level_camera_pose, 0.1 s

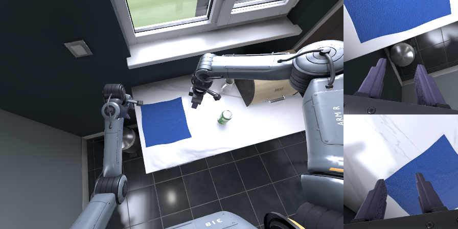R 132 697 344, 0 100 0, -29 0 -96, 48. L -232 701 286, 0 100 0, -28 0 -96, 48. Base. Head -14 69. Camera 979, 0 93 36, 100 0 0
R533674336500600500471500404048 L442675322500600500472500404048 B500500500 E500500

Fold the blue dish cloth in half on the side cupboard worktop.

R528677335500600500488500401042 L444678320500600500488500401043
